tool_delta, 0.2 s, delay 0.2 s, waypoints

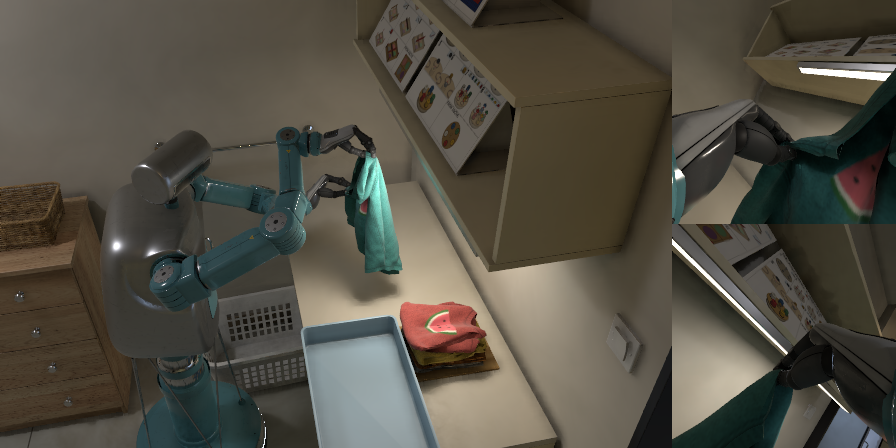R 68 841 1443, 80 59 -8, 59 -81 -7, 0, tips 13 38 126, 18 49 125, 5 49 126. L 13 1024 1545, 99 11 -5, -9 45 -89, 0, tips 14 -39 125, 21 -51 126, 4 -50 126. Base. Camera 1378, -2 60 80, 100 3 0

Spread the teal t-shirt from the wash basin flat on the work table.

R488497504499510493500t504524491i502488495m500494497 L507476494492497520501t502478492i498514494m500507496 B500500500
